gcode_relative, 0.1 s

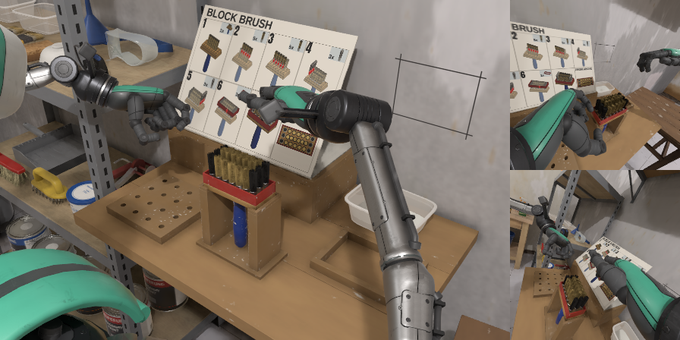R 542 -60 304, 8 50 -86, 56 69 46, 0, tips 64 96 79, 23 80 105, 5 84 111, -13 78 106, -32 69 91. L 518 151 246, -12 -74 -66, -97 23 -9, 22, tips 16 -21 107, 17 -73 108, 6 -43 74, -10 -40 66, -22 -39 60. Base. Camera -33 -493 692, 66 54 -53, 63 -78 -1

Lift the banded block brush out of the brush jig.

T1 G91 G1 X-0.8 Y-4.7 Z3.6 A2.8 B1.4 C-1.2 S0.0
